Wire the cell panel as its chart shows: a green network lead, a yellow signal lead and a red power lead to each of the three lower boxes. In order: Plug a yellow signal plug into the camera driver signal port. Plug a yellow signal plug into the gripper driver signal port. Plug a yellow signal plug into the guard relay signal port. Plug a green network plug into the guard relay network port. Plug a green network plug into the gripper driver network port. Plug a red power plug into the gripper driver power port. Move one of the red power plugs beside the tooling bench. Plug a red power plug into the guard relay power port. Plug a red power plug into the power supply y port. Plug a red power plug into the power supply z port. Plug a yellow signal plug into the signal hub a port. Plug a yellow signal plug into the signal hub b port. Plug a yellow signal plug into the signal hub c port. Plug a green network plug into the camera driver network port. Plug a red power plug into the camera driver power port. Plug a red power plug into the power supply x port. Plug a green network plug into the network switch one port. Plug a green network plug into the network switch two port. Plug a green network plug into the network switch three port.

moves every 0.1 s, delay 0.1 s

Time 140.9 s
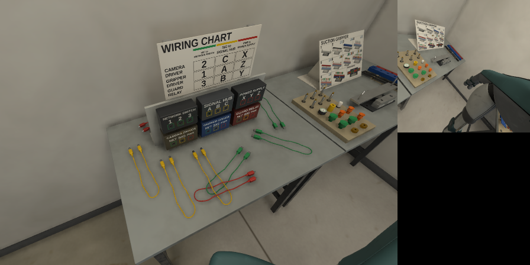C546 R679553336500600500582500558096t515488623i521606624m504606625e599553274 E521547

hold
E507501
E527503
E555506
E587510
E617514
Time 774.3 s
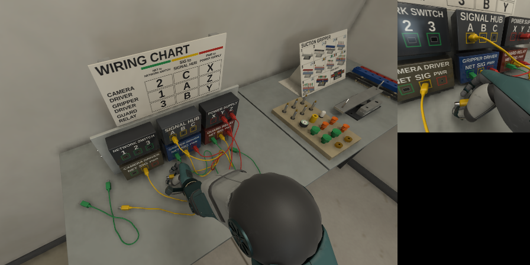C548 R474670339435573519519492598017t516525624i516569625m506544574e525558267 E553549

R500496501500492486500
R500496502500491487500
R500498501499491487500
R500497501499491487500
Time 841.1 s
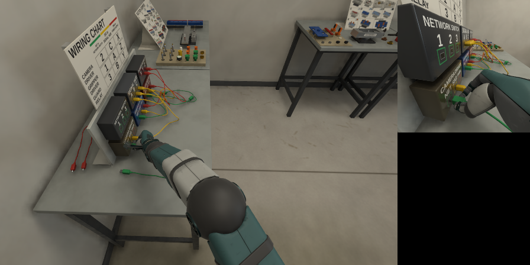C548 R434663372433573510512497599003t516534624i516559625m507545562e511580277 E553549

hold
R498500499t503518493i503481493
Rt503522491i503478490
R498499499t504526489i505474488
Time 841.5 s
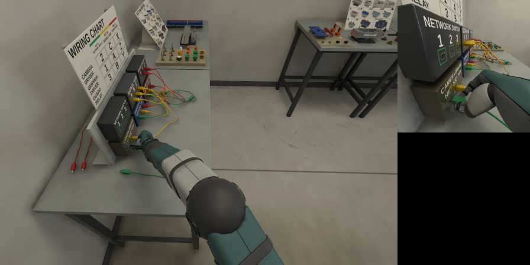C548 R434663372433573510512497599003t516535624i517559626m507545562e510580277 E553549

R496499499t503528487i501469484
R500499499t503532485i499466481
Rt507533483i506465481
Ri507466481
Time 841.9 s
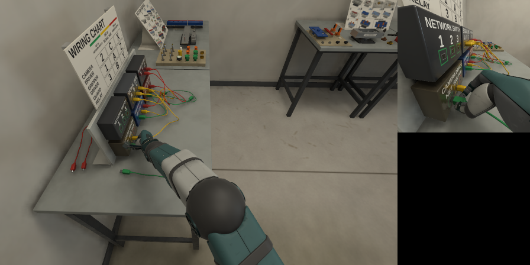C548 R434663372433573510512497599003t515535624i516559625m507545562e511580277 E553549

Rt506534483
hold
R501501501
Rt505530486i506470485
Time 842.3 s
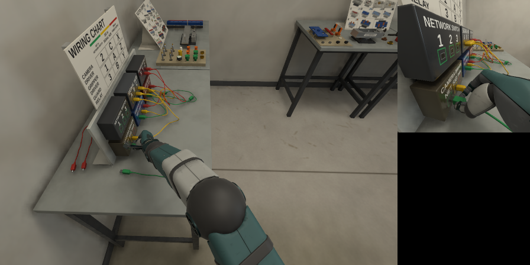C548 R434663372433573510512497599002t516535624i516559625m507545562e511580277 E553549

R502500500t504523491i504476490m500501498
R503499500t504516495i503483494m500500498
R506499500500501500500m500500499
R508499499t503516494i502482493m500499501
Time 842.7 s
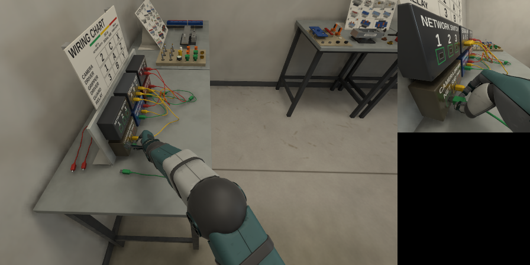C548 R435663372433573511512497599004t516534624i517560626m507546561e511580277 E553549

R509498498500501500500
R509497496
R509497495499501500500
R509497495
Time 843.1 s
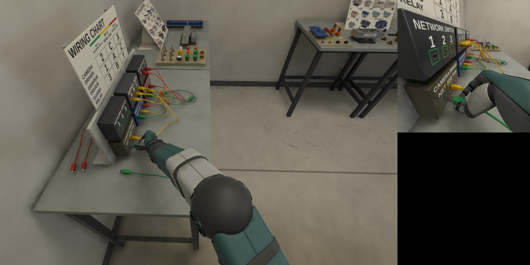C548 R439662371433573511514497599003t517534624i516559626m507545562e512577276 E553549

R508498495
R507497496
R505498497500500500500
R504499498
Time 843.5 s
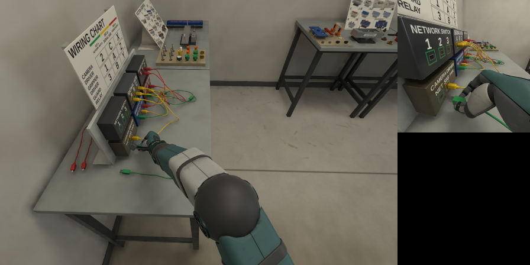C548 R442661370433573512515498599003t517534624i516559626m507545562e514574275 E553549

R502499499500500500500
hold
hold
hold
B505500503
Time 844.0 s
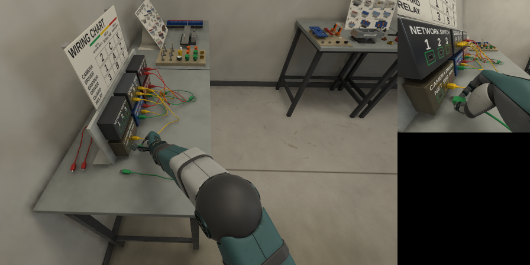C548 R443661369433573512515498599003t517534624i516559626m507545562e514573275 E553549

B518500512
B534501523
R501500501 B547501531
B552501534
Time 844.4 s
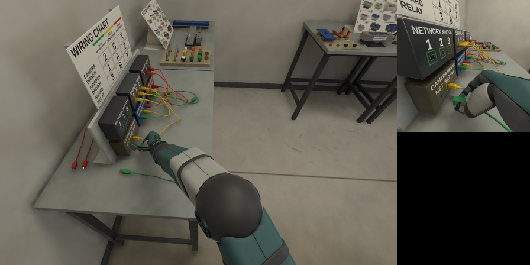C548 R443661369433573512515497599003t517534624i516559626m507545562e513573274 E553549

B548501532
B537501527
B521500515
R500499499
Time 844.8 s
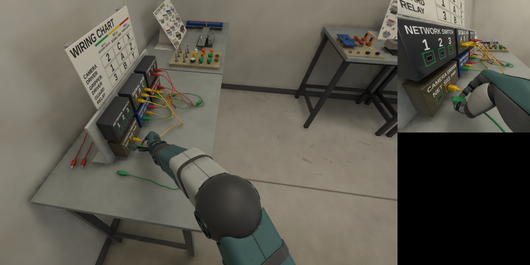C548 R442661369433573512515498599003t517534624i516559626m507545562e513573274 E553549

hold
hold
hold
hold
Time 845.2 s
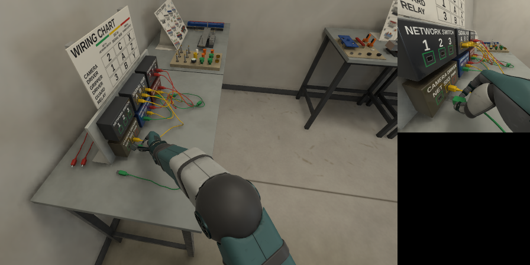C548 R443661369433573512515498599003t517534624i516559626m507545562e514573274 E553549

R500500500
Rt501516495m500500501
hold
hold
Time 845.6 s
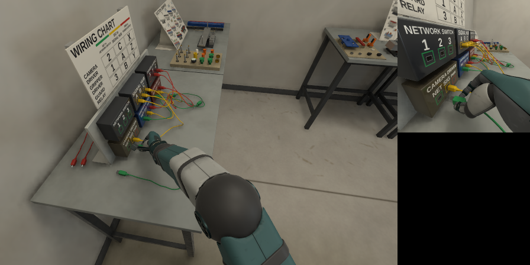C548 R443661369433573512515498599003t516534624i516559626m507545562e514573275 E553549

hold
R500500500501500501500
R500501499502500501500
R499502499503500502500
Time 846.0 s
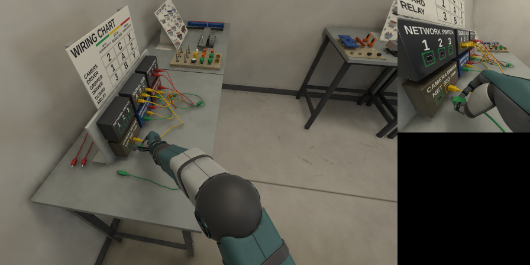C548 R442661369433573513515497599003t516534624i516559626m507545563e514573275 E553549

R499502498504500503500
R498503498505500503500
R497502498506499504500
R495503499505499503500
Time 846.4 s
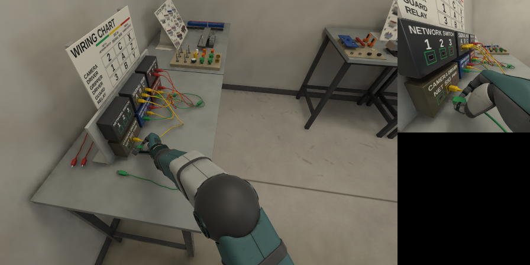C548 R442662369430569517515491599003t516534624i516559626m507545563e514574275 E553549

R495503499504499503500
R495502500503500503500
R495501500502500502500
R494500501
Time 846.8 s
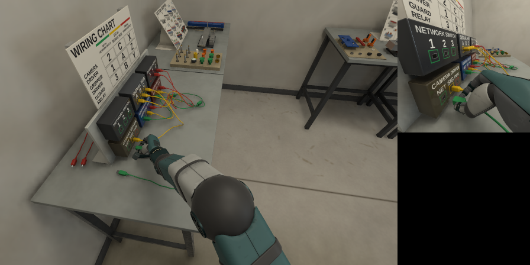C548 R440663369427565520515487598003t516534624i516559626m507545563e513576275 E553549

R494501501500500501500
R494501501499500501500
R494500501
R495499500498500500500
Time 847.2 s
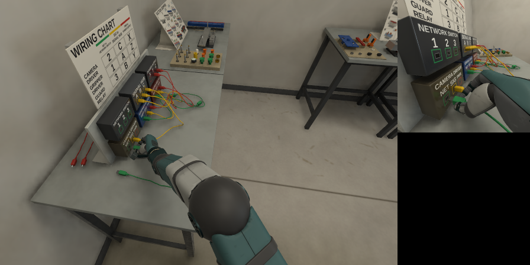C548 R437663369426565519514487598003t516534624i516559626m507545563e512578276 E553549

R497500500
hold
hold
hold
R500499500499500500500
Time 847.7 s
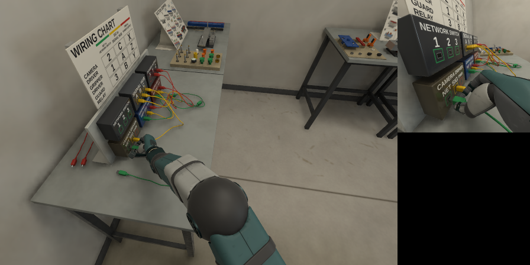C548 R436663370426565518514489598003t516534624i516559626m507545563e511578276 E553549

R499498500497501500500
R498498500496501500500
hold
R499499500
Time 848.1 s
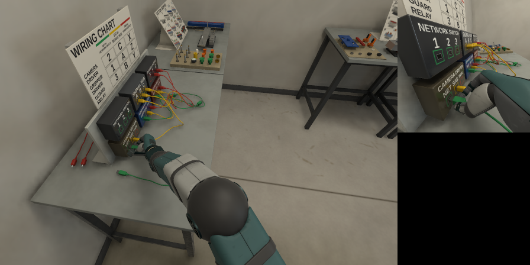C548 R435663370426566516515493599003t516534624i516559626m507545563e511578276 E553549

R499499500
R498499500
R498499500499500501500
R498499500t503518493i503480492
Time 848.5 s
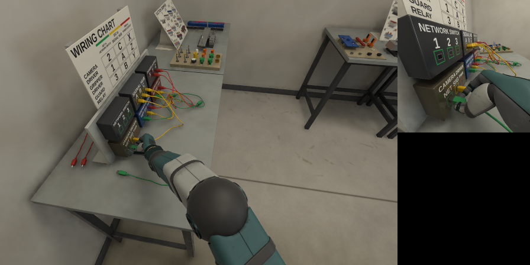C548 R435662370426566516515493599003t515534624i516559626m507545563e511578276 E553549

R497500501t504522491i504477489
R500500500500500500500t505527488i506472486
hold
hold
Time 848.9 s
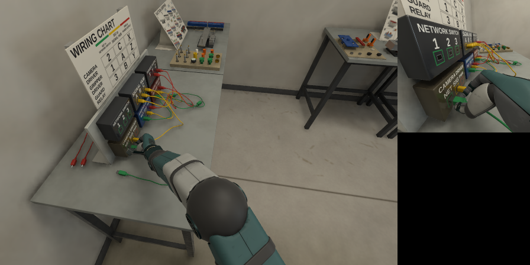C548 R435662370426565516516494599003t515534624i516559625m507545563e511578276 E553549

hold
hold
hold
Rt504521492i504478490m500501499
Rt503516495i503483494
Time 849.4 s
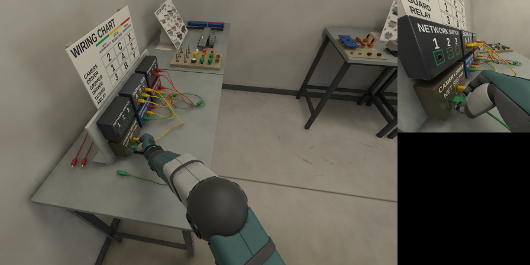C548 R435662370426565516516494599003t515534624i516559625m507545563e511578276 E553549

R500500501t503517494i502481492
Rt504521492i502477490m500499500
Rt504517494i503482493
R499500501i503483493
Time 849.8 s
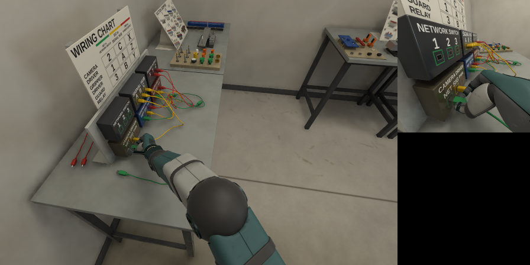C548 R435662370426565516516494599003t515534624i516559625m507545562e511578276 E553549

R498500501
R497500501t504520493i504479492m500500501
R497501500t505524490i504476489
R500500500t506527488i505472486
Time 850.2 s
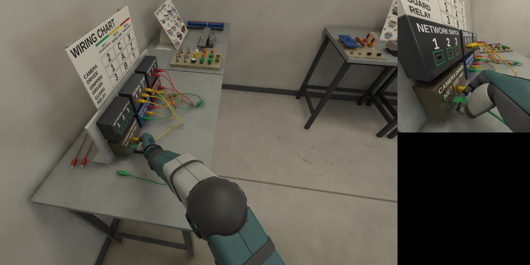C548 R434662370426565516516494599003t514534624i517559625m507545562e510579276 E553549

Ri503471486
Rt507526489
Ri505472486
hold
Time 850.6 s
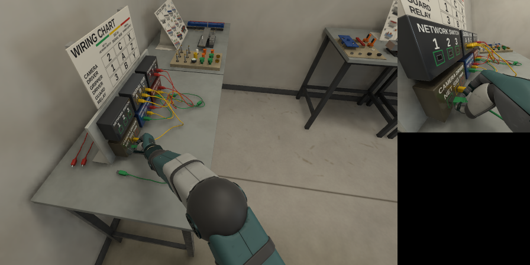C548 R434662370426565516516494599003t514534624i516559625m507545563e511578276 E553549

hold
Rt508532485i507468483
R501500500t508536482i508465480
hold
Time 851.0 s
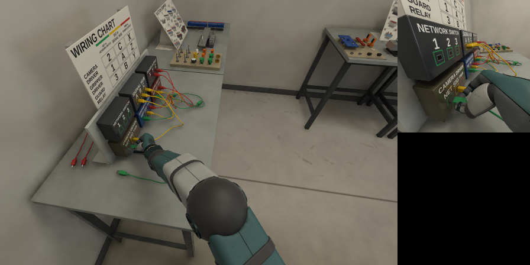C548 R434662370426565516516494599002t515534624i516559625m507545563e511578276 E553549

R502500500t507534483i507466481
R503500499t506528488i506472486m500501499
R503499499500500500500t505520492i504479491m500501498
Rt504516495i503483494
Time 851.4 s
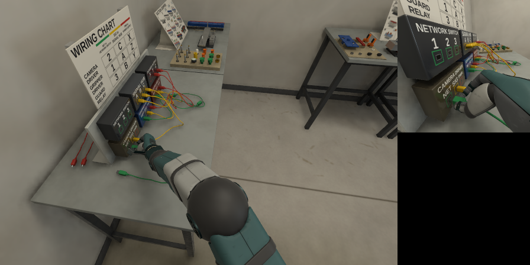C548 R435663370426565516516494599003t517534624i516559625m507545562e511578276 E553549

Rm499500500
Rt501516494m500499501
hold
hold
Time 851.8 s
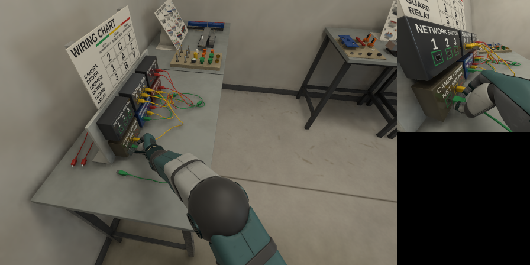C548 R436662370426565516516494599004t518534624i516559626m506545562e511578276 E553549

hold
R501501500501499499500
R501502500502498497500
R500502500
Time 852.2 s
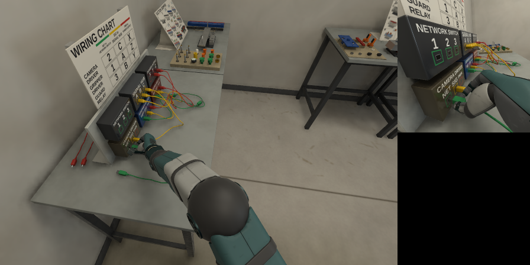C548 R436663370427566516515493599003t518534624i516559626m507545562e511578276 E553549

R499501500
R498500500
R498500500
hold
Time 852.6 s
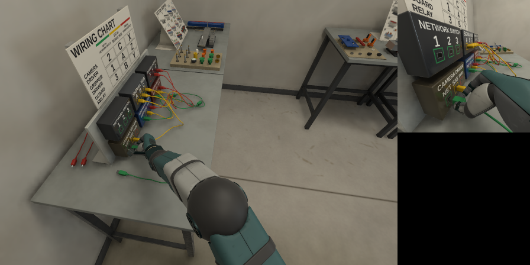C548 R435663370428567516514492599003t518534624i516559626m507545562e511578276 E553549

R499500499
Rt500516495i503482493
hold
R500499500
hold
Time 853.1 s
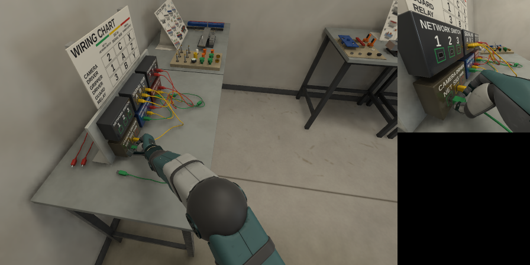C548 R435663370427567516514492599004t517533624i516559625m507545562e511578276 E553549

hold
R500499499499500500500
hold
R499498499
